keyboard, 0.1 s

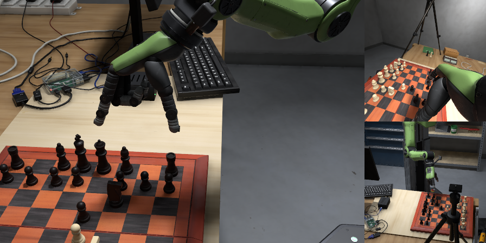R -77 334 490, -7 94 -34, -98 0 18, 71, tips 15 -12 123, 16 104 124, 7 44 74, -10 40 66. Camera 1291, -1 56 83, 100 2 0

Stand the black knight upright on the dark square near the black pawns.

> d5 r4 w1
